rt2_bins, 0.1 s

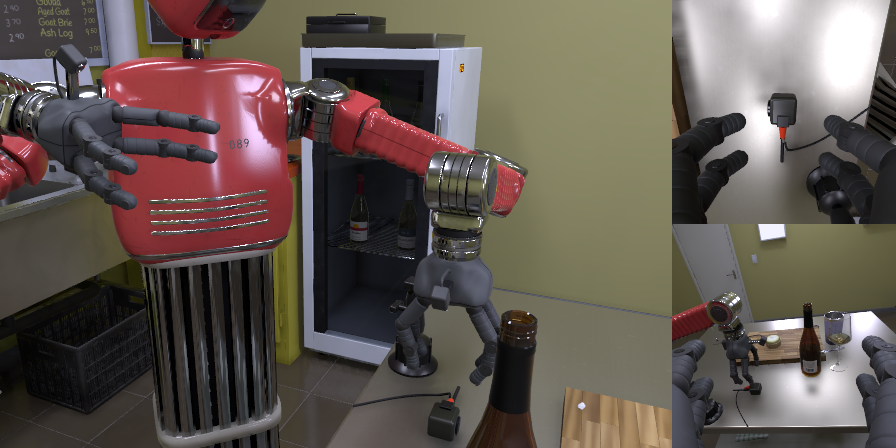R 465 -93 383, 63 75 -22, 75 -66 -11, 126, tips 18 -74 147, 18 74 147, -18 74 147, -18 -74 147. L 535 227 110, 0 0 -100, -71 -70 0, 65, tips 18 41 147, 18 -40 147, -18 -40 147, -18 40 147. Camera 1078 -145 505, -88 35 -31, 37 93 1

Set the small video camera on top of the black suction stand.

0 128 128 128 128 128 128 0 128 128 128 128 128 128 128 128 128 128 128 128 129 128 123 128 128 128 129 128 126 128 128 130 128 128 130 128 128 126 128
